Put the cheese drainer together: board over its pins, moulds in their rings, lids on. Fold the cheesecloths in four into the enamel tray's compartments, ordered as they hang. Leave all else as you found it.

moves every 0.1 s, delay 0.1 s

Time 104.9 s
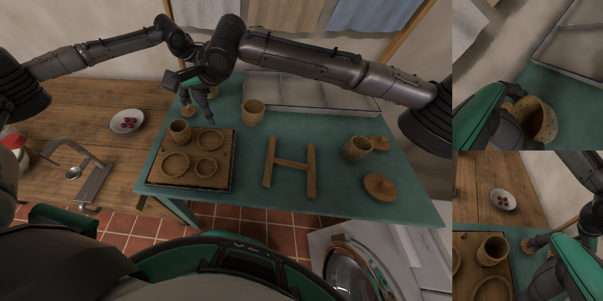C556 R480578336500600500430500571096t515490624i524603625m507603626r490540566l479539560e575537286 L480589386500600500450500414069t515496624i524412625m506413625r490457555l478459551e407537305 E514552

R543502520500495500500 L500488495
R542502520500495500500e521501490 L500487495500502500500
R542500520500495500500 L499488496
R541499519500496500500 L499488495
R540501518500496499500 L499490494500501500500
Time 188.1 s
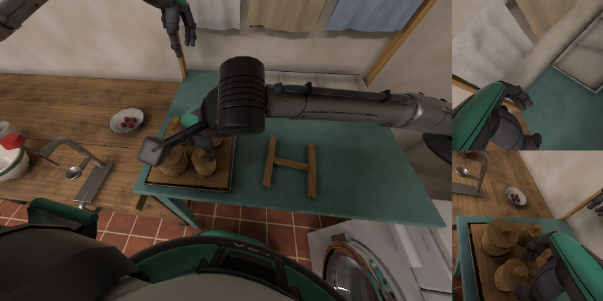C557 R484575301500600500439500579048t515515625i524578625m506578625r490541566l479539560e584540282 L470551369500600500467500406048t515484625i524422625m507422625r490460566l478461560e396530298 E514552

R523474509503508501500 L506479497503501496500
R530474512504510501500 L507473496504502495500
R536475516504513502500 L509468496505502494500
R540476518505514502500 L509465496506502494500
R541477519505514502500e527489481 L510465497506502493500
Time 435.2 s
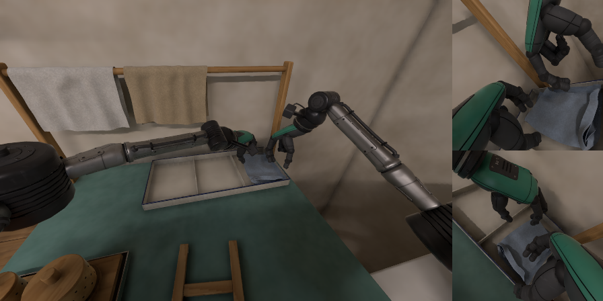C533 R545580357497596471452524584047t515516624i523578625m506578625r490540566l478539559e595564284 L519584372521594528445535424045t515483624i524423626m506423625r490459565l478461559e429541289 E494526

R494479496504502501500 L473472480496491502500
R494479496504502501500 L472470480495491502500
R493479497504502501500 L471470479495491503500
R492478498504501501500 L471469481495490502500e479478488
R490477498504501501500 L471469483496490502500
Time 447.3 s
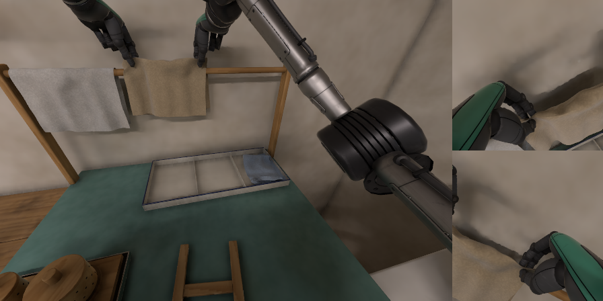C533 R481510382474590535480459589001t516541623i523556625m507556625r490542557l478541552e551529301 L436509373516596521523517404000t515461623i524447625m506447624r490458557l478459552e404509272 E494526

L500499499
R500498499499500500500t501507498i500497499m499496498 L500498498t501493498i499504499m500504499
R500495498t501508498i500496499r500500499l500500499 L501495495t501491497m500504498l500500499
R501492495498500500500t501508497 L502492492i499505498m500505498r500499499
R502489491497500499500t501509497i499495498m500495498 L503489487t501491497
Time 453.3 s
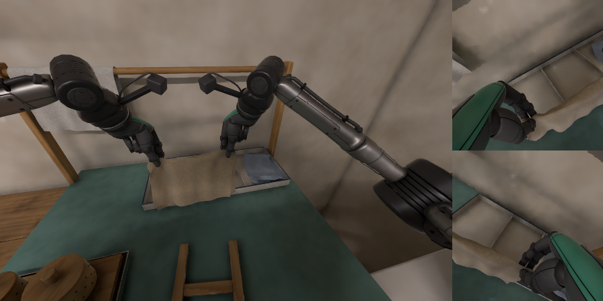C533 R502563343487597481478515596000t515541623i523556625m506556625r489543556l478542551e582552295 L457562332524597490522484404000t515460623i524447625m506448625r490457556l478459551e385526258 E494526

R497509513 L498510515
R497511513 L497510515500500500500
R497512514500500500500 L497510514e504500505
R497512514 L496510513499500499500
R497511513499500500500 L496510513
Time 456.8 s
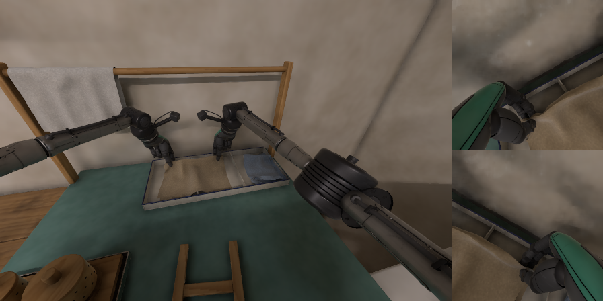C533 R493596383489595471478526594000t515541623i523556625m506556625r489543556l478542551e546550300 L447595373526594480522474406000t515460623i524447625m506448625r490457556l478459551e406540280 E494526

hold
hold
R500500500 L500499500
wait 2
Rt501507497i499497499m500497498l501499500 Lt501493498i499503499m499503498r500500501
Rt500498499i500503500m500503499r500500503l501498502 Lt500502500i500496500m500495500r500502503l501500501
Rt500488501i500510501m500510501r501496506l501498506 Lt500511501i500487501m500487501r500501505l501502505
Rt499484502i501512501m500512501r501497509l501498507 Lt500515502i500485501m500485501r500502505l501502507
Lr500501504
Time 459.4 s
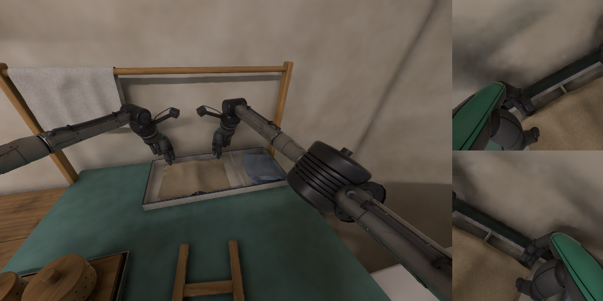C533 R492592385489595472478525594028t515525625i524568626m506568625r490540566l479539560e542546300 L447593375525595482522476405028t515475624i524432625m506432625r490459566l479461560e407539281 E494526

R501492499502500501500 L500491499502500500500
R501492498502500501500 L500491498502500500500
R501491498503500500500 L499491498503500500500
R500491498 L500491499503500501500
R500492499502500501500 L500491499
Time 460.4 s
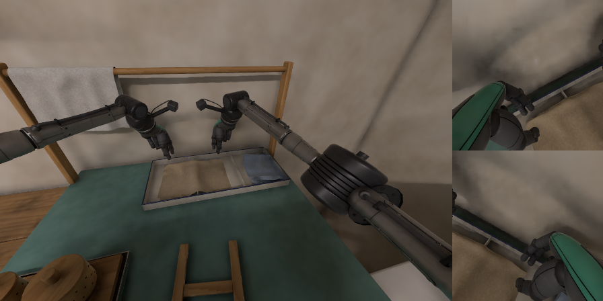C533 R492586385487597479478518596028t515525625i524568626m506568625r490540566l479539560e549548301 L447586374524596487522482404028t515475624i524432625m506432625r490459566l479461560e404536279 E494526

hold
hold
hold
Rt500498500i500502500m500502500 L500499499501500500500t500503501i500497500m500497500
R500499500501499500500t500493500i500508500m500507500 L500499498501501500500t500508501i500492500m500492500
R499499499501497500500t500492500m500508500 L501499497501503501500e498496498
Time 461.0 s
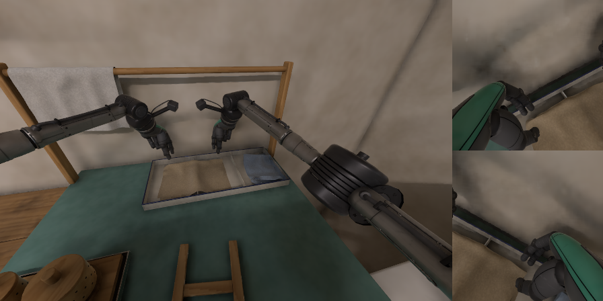C533 R492586384487597479478518596029t515525625i524568626m506569625r490540566l479539560e550548301 L447586374524596488522482404029t515475624i524431625m506431625r490459566l479461560e404536279 E494526

R498498499502495499500 L503499496501505502500t500505500
R496498498503492499500 L504497494502509502500
R495498497503490498500 L505498491503511503500
R494498497504488498500 L506497490503514503500
R492496497505486498500 L507497489503515504500
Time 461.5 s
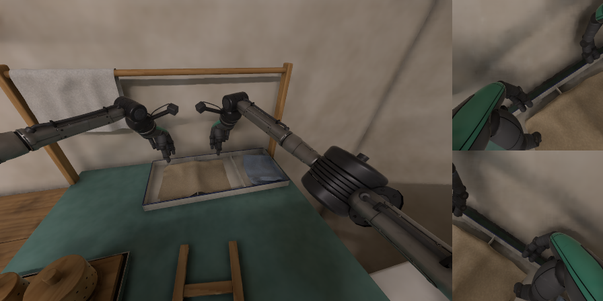C533 R491586384491598481468515594044t515517625i524576626m507577625r490540566l479539560e550549301 L448586372520597488512486402043t515482625i524424625m506424625r490459566l479461560e402536278 E494526

R493497496505486498500e504499501 L508496489503515503500
R493497497505486498500 L508496488504515503500
R494497497505486498500 L508496488504516504500
R493496497505486498500 L507496488503516504500
R493497496505486498500 L508497488503515504500e495497496
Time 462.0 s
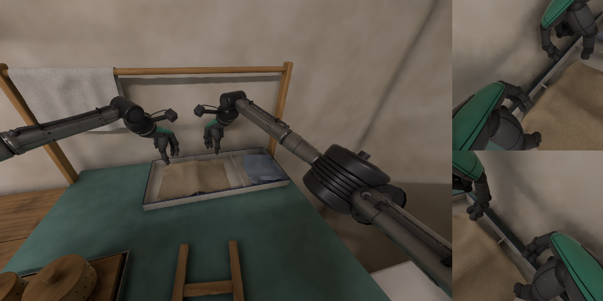C533 R488584383498599488449510585044t515517625i524576626m507577625r490540566l479539560e550548301 L452584367512599490489491401044t515482625i524424625m506424625r490459566l479461560e398536274 E494526

R493497496504486498500 L508497488503515503500e495497495
R494497497504486498500 L507497489503515503500
R494496497505486498500 L507497489503516503500
R494500496505486499500 L508500488504516504500
R493499497505485499500 L509500489504515503500
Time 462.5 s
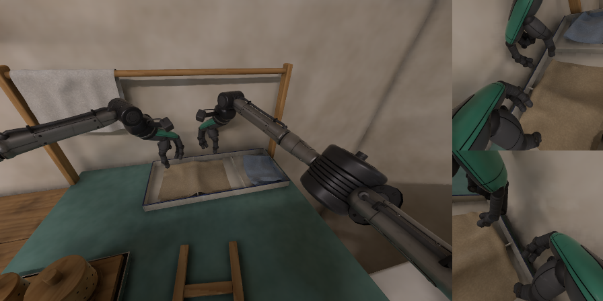C533 R484583382504600497428505569044t515517625i524576626m507577625r490540566l479539560e549548301 L455583361502600494460495408044t515482625i524424625m506424625r490459566l479461560e395536273 E494526

R493501498505485499500 L510501490504515503500
R491503497505485499500 L511502490504515502500
R491505495505486500500 L512503490504515502500
R490505495505485501500 L513504490505515502500
R492505496505485501500 L513505491505516502500
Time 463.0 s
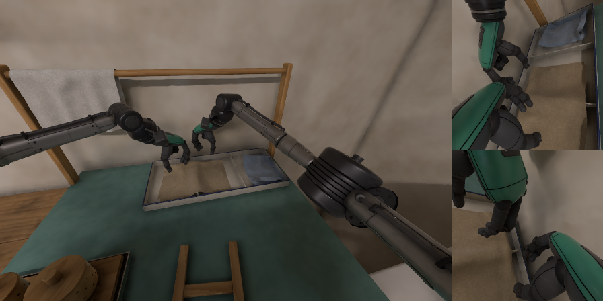C533 R480584381505600507413501549044t515517625i524576626m507577625r490540566l479539560e548550301 L460584356496600502438499422044t515482625i524424625m506424625r490459566l479461560e394538271 E494526

R492506496505485500500 L513506491505516501500
R492506496506485500500 L512505491504515501500e499502499
R491506496505485501500 L512505491505515502500e499501500
R491505496505485501500 L512505491505516502500
R492505495505485500500 L512507490505516502500
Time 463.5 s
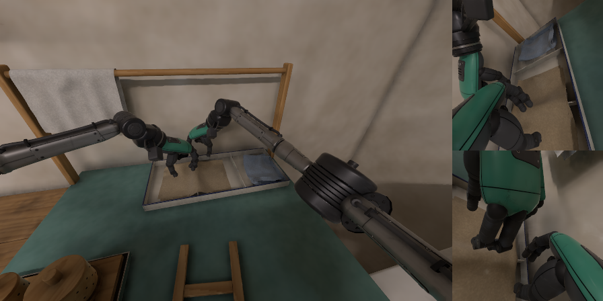C533 R476587379501598518403497524044t515517625i524576626m507577625r490540566l479539560e547552300 L466586352495599512419503441044t515482625i524424625m506424625r490459566l479461560e393539270 E494526

R491504495506485500500 L512505491505515501500
R491506495505486500500 L512507491504515501500
R492507496504487500500 L511507492504514501500
R493507496504488501500 L510508493504512501500
R496508497503490501500 L507509494503509501500
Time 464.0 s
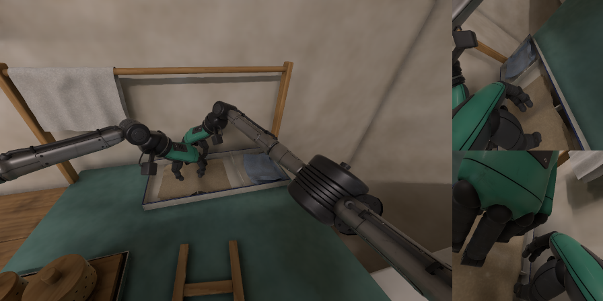C533 R472589377496597525400496501044t515517625i524576626m507577625r490540566l479539560e543553300 L472589348496598521407504463044t515482625i524424625m506424625r490459566l479461560e393542270 E494526

R497510498502493500500 L505510496502507501500
R498510499 L503510498
R499511500501499500500 L502510499500502500500
R501509501 L501508499
R501506500 L500507500
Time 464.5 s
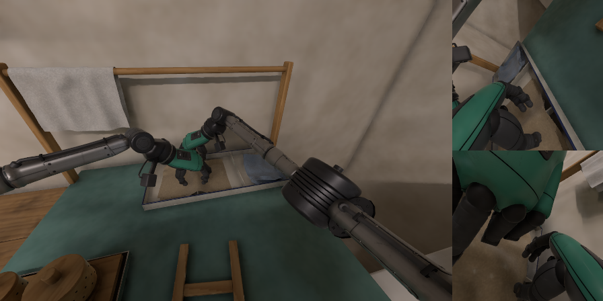C533 R470594376492596528401495488044t515517625i524576626m507577625r490540566l479539560e541554299 L475594346498597525403504476044t515482625i524424625m506424625r490459566l479461560e394545271 E494526

R500503499 L500504500
R500502499
R500501500
hold
hold
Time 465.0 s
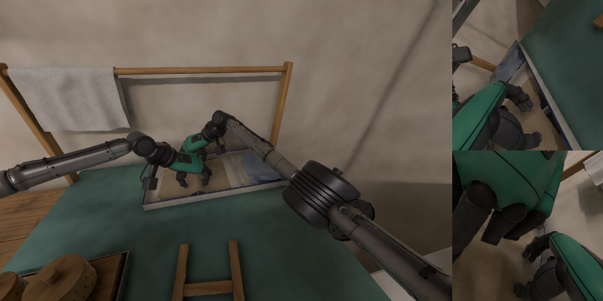C533 R470597377492595529401495488044t515517625i524576626m507577625r490540566l479539560e541555299 L475596346498597525403504476044t515482625i524424625m506424625r490459566l479461560e394546271 E494526

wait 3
L500500500
hold
R500501500 L500501500
L500501500
R499502500 L500502501
R499502500 L499503501
R499503500 L499504501
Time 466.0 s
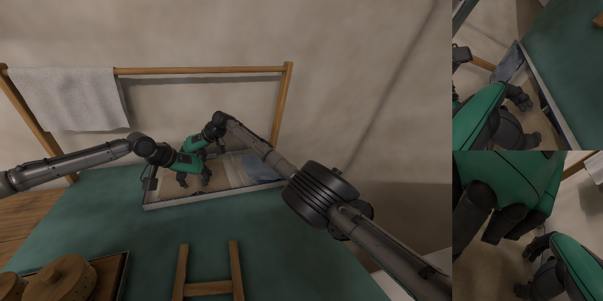C533 R470597377492596529401495488044t515517625i524576626m507577625r490540566l479539560e540555299 L475597346498597525403504476044t515482625i524424625m506424625r490459566l479461560e394546271 E494526

R499504499 L499505501
R499505499 L500505501
R499504499e499497501 L500505501
R499504500e499495501 L500504501
R500503500e500496501 L500504501
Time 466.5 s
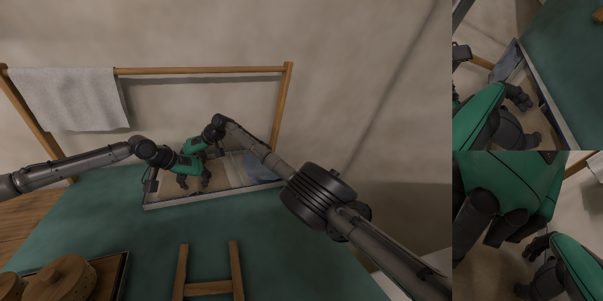C533 R469600376492596528401495488044t515517625i524576626m507577625r490540566l479539560e540556298 L474599347498597525403504476044t515482625i524424625m506424625r490459566l479461560e395547271 E494526

R500505500e499500501 L500505501
R500504500e499500500 L500504501
R500504500e499500500 L500504500
R500499500 L500500500
Li500499500
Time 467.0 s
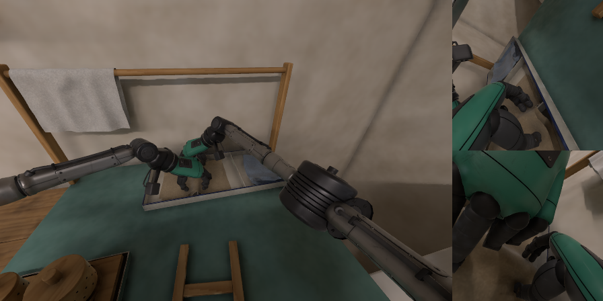C533 R469602377492595529401495488044t515517625i524576626m507577625r490540566l479539560e540555299 L474602348498597525403504476043t515482625i524424625m506424625r490459566l479461560e395548271 E494526

hold
hold
hold
hold
R500500500t500503500i500497500m500498500 L499500500t500497500i500502500m500503500
Rt500506500i500494500m500495500 Lt500494500i500505500m500505500
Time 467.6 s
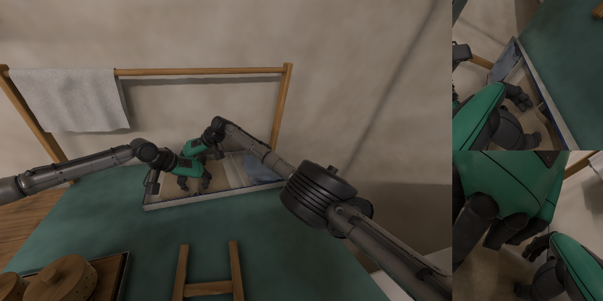C533 R469601377492595529401495488044t515517625i524576626m507577625r490540566l479539560e540555299 L474601348498597525403504476044t515482625i524424625m506424625r490459566l479461560e395548271 E494526

R500501500 L500500500m500505500
R500501500t500506500i500494500m500495500 L501501500t500495500i500505500m500505500
R500502500t500505500i500494500m500495500 Lt500495500i500505500m500505500
Rt500505500i500494500m500495500 Lt500495500m500505500
Rt500505500i500494500m500495500 Lt500495500i500505500m500505500
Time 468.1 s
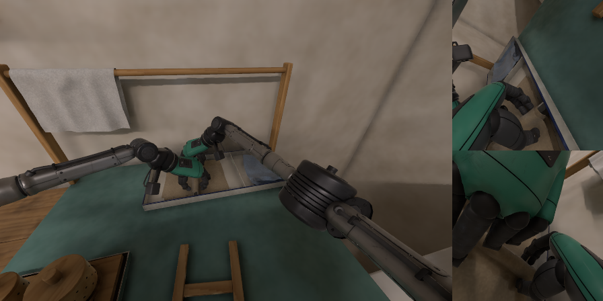C533 R469602377492595529401495488028t515525625i524567626m506569625r490540566l479539560e539555299 L474602348498597525403504476029t515475625i523431625m506432625r490459566l479461560e395549272 E494526

Rt500505500i500493500m500495500 Lt500495500i500505500m500505500
Rt500505500i500493500m500495500 Lt500495500m500505500
R501502501t500505500i500493499m500495500 Lt500495500i500505500m500505500
Rt500505500i500492499m500495500 Lt500495500i500505500m500506500
Rt500506500i500492499m500495500 Lt500495500i500506500m500506500
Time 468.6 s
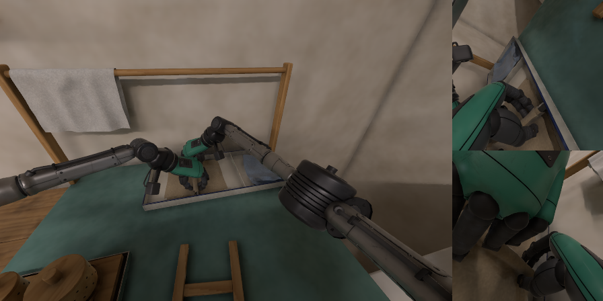C533 R469601377492595529401495488014t515532625i524559626m506562625r490540566l479539560e539554299 L475601348498597525403505476016t515468625i523436626m506439626r490459566l479461560e395549272 E494526

R501501500t500506500m500495500 L499502501t500494499i500506499m500507499
Rt500507500i499494500m500494500 Lt500494500i500507500m500508499
R501502501t501508499i499493499m500494499 L499502500t500494499i500507499m500503498
Rt501504499m500493499 Li500502499
Rt501509498m499495498 Lt500493500m500502498
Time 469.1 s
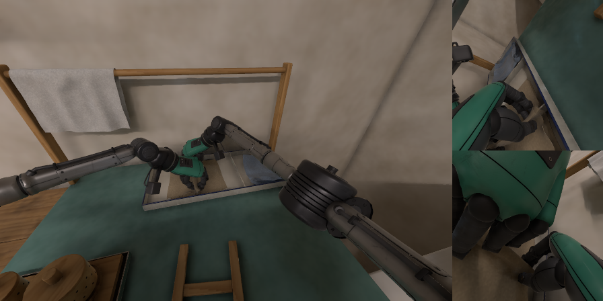C533 R469601377492595529401495488007t514535626i525554627m507558627r490540566l479539560e539554299 L475601348498597525403505476007t515463625i524440627m506441627r490459566l479461560e395549272 E494526

R501502501t502513496i498493497m499494497r500501498l500500498 Lt500494500
Rr500500497 L499502500t500493499
Rl501500497 Lt501493497i499505499m500505498
Rt502512497i498493498r500500497 L500502500t501492496i499506498m499507497r500500497l500500497
Rr500500497l501501498 L500501500t501492497l501500497
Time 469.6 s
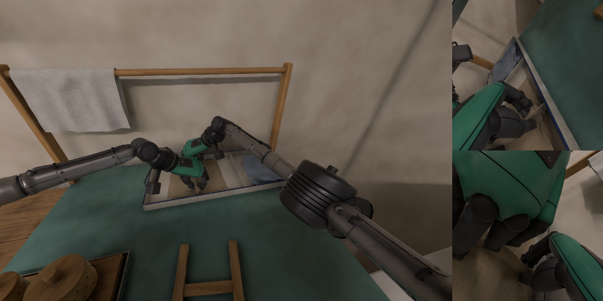C533 R469601377492595529401495488004t514536625i525554626m507557626r490540563l479539557e539554299 L475601348498597525403505476007t515460625i524438626m507439627r490459566l478461560e395548272 E494526

Rl500500498
Rr500501498l500500498 Li499505499r500500497l501499498
Rl500501498 Ll500500498
Lr500500497l500500498
Rr499501499 Lr500499498l500499498
hold
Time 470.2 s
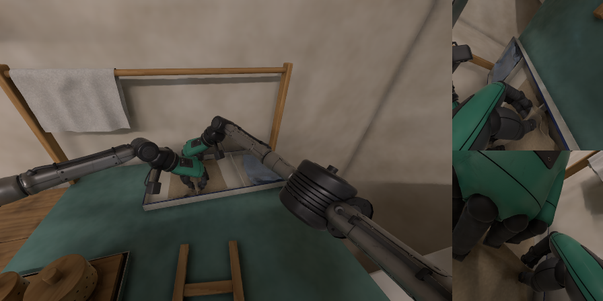C533 R469601377492595529401495488004t514536626i526553627m507557626r490541560l479541554e539554299 L475601348498597525403504476006t515460625i524439626m506440626r490459560l479460555e395548272 E494526

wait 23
R501501501 L500500500
R501499501 L500499500
R501498501 L500498500
R501498501 L500497500
R501497500 L500497500
R501497500e501495502 L500497500
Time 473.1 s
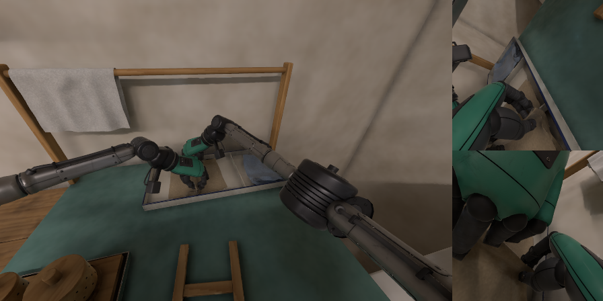C533 R469600377492596528401495488003t514537625i526554627m507556626r490542559l479541554e540554299 L475601348498597525403504476004t515460625i523440626m506440626r490458559l479459554e395548272 E494526

R500497500e501495501 L500496500
R500497500e500496501 L500496500
R500497499e500499501 L500497500
R500496500e500499501 L500497500
L500496499
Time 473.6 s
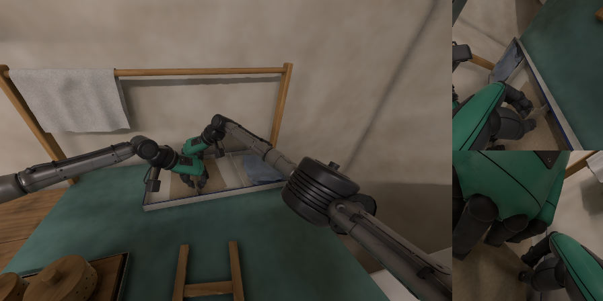C533 R469599377492596529401495488003t514537625i526554627m506556626r490542559l479541554e540553299 L475600348498597525403504476004t515459625i523440626m506440626r490458559l479459554e395548272 E494526

R500498499 L500497499
R500497499 L500497499
L500498499
R501498500 L500498499
R501497499 L500498500
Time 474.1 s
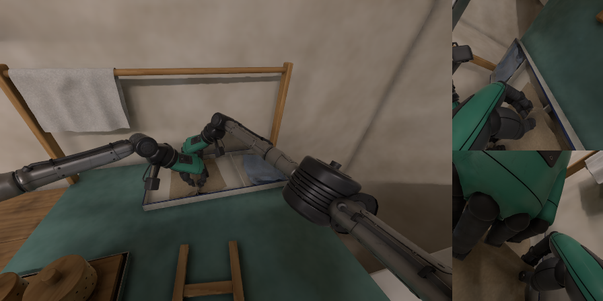C533 R469598377492595529401495488002t514538625i526553627m506556626r490542559l479541554e541553299 L475598348498597525403504476002t515458624i523441626m506440626r490458559l479459554e395547272 E494526

L500498500
R500499500
R500498500 L500498500
R500497500 L500498499
R500496500 L500496499
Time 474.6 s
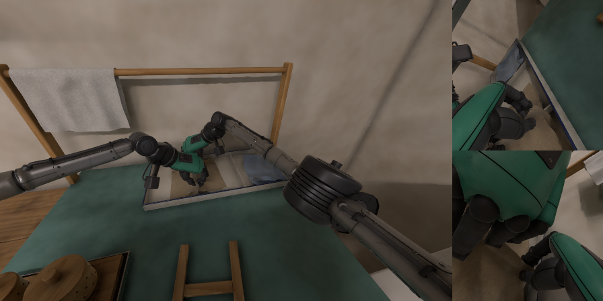C533 R469597377492596529401495488000t514539625i525553626m506555626r490542559l479541554e541552299 L475597348498597525403504476002t515458624i523441625m506441626r490458559l479459554e395547272 E494526

R500496500 L501496500
R501495500 L501495500
R501495500 L501495500
hold
hold
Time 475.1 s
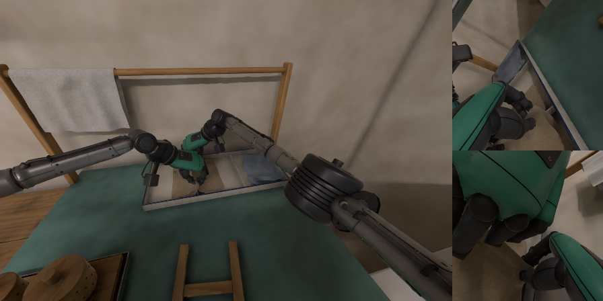C533 R469595377492595529401495488000t514539625i525552626m506555626r490542559l479541554e541552300 L475595348498597525403504476002t515458624i523441625m506441626r490458559l479459554e395546272 E494526

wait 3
R500499500t502512496i497493497m499494497r500500499l500500499 L500499499t501491496i500505498m500506497r499499499l500500499
R500498500t502514495i497492497r500501498l500500498 L500498499t501489496i499506498m500507497r499499498l500500498
R500496500m500493497 L500496499
R500494499m500493497r500501498l500501498 L500494499r500499498l500499498
R501491499 L501491499
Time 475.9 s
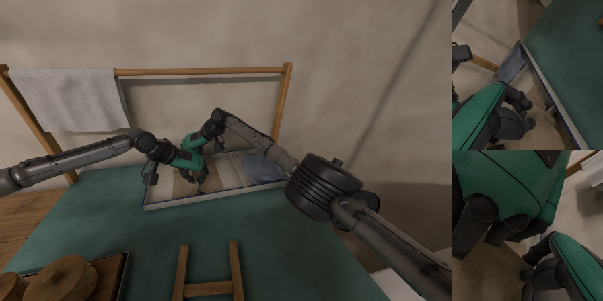C533 R469595377492596529401495488000t514540625i525552626m506555626r490542558l478541552e541551300 L475595348498597525403504476001t515457624i523442625m506441626r490458558l478459552e395546272 E494526

R501488499 L502489498
R501486499r500501499 L502487498r500500499
R500485499500499500500 L501486498
R500485499 L500485498
R499486499 L500485498
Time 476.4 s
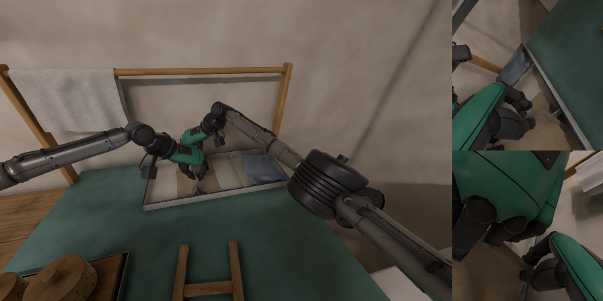C533 R469589377492595529401495487000t514539625i525552626m507555626r490543556l478542551e542549300 L475589347498597525403504476001t515457624i523442625m506441626r490457556l478458551e395544272 E494526

R500487498 L501486498
R500488498 L501487499500499500500
R501488499 L501488498
R500488499 L500488498
R500488498 L500488498e499492500
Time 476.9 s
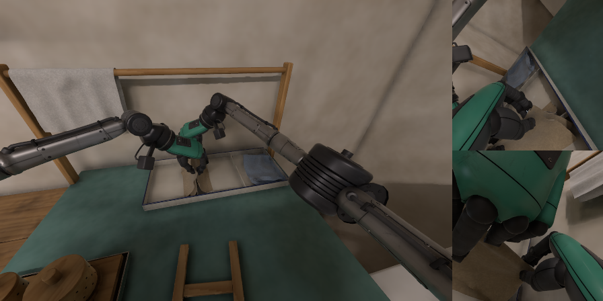C533 R469582376492595529401495487000t514539625i525552626m507555626r490543556l478542551e543547301 L476582347498597525403504475001t515457624i523442625m506441626r490457556l478458551e395542272 E494526

R500488498 L500488498
R501488499 L500487498
R500487500 L500486499
R500489499 L500488498
R499489498 L501489497
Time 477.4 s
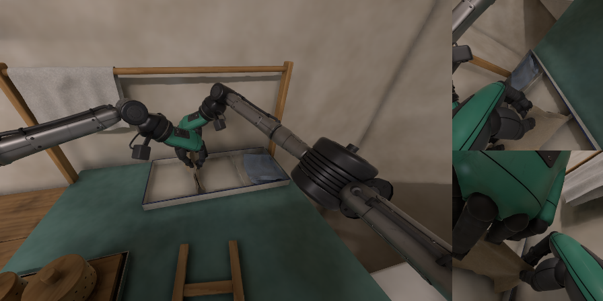C533 R469576375492595529401495487000t514539625i525552626m507555626r490543556l478542551e544544301 L475576346498597525403504475001t515457624i523442625m506441626r490457556l478458551e394538271 E494526

R500490498 L501490498
R500490499 L501490498
R500492500 L500493499
R500494499 L500494499
hold
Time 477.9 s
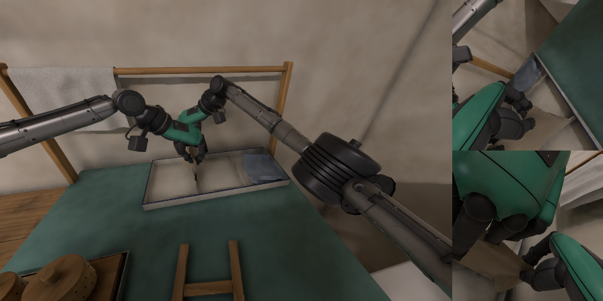C533 R469571375492595529401495487000t514539625i525552626m507555626r490543556l478542551e543542301 L476571345498597525403504475001t515457624i523442625m506441626r490457556l478458551e394537271 E494526

R500499500
hold
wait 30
L500499499
L499499499
R498500499 L497499498
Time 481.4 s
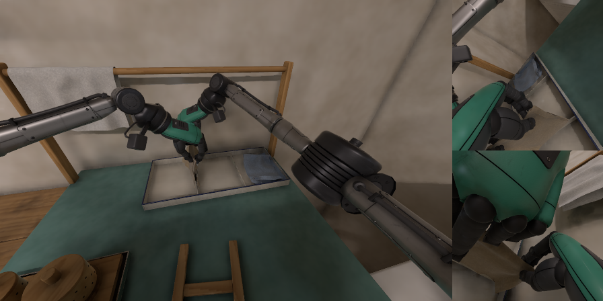C533 R469570374492596528401495487000t514539625i525552626m507555626r490543556l478542551e543542301 L476570345498597525403504475001t515457624i523442625m506441626r490457556l478458551e394537271 E494526

R496500498 L495500498
R492500497 L492500497
R490500497e493495499 L490500496499501500500
R488501496 L488500495
R488501496500501499500 L488501495
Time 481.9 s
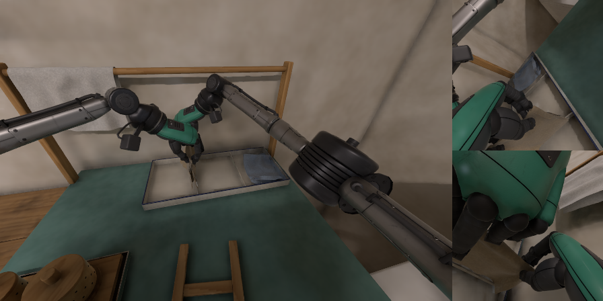C533 R466571373492596528401495487000t514539625i525552626m507555626r490543556l478542551e542541301 L473571344498597524403504475001t515457624i523442625m506441626r490457556l478458551e393537270 E494526

R488503495 L489504495
R490504497 L490505497
R493506498e499499500 L493507498
R495508498e501499500 L495508498
R497508499 L497508499
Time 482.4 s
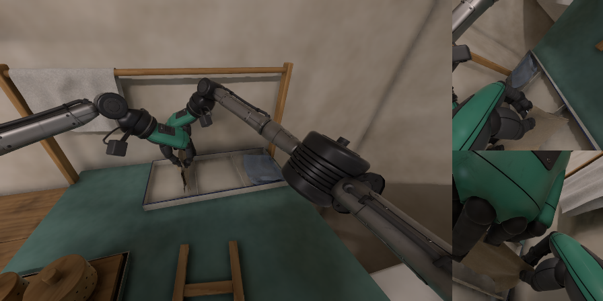C533 R461573372493596528401496488000t514539625i525552626m507555626r490543556l478542551e539541300 L467573343498597524403504476001t515457624i523442625m506441626r490457556l478458551e390539266 E494526

R498508499 L499507499
R499507499 L499507499
R499505499 L499504500
L499502500
R500502500
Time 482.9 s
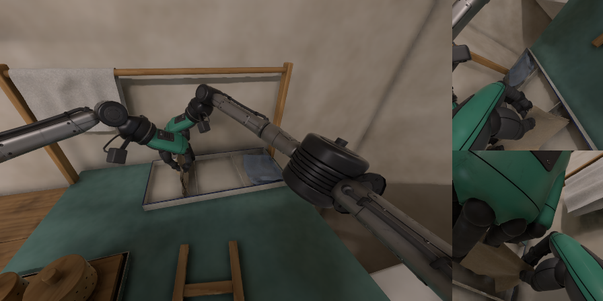C533 R460577371493596528401496488000t514539625i525552626m507555626r490543556l478542551e539542300 L466577343498597524403504476001t515457624i523442625m506441626r490457556l478458551e389540266 E494526

hold
hold
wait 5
R501500500 L501500500
R503501500 L503501500
R506502501 L505503501
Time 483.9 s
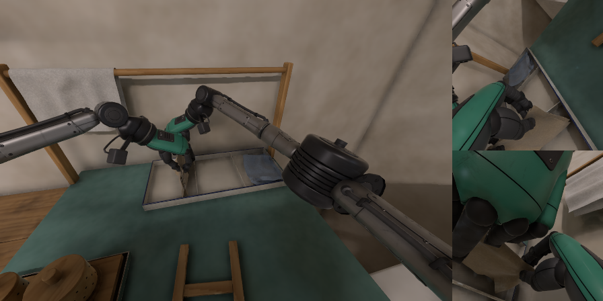C533 R460577371493596528401496488000t514539625i525552626m507555626r490543556l478542551e539542300 L466577343498597524403504476001t515457624i523442625m506441626r490457556l478458551e389540266 E494526

R510503502 L509504502
R512503503500500501500 L511504503501500500500
R513504504 L513504503
R514505505 L513504504e507498508
R514506504500499501500 L514505504
